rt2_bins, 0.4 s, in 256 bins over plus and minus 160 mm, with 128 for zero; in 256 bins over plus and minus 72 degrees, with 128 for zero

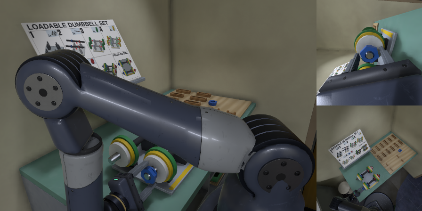R 364 -44 86, 1 -100 0, -34 0 -94, 61. Base. Camera 29 369 517, 53 -76 -37, -83 -56 -3

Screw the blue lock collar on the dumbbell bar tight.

0 128 127 128 129 128 128 171 128 128 128
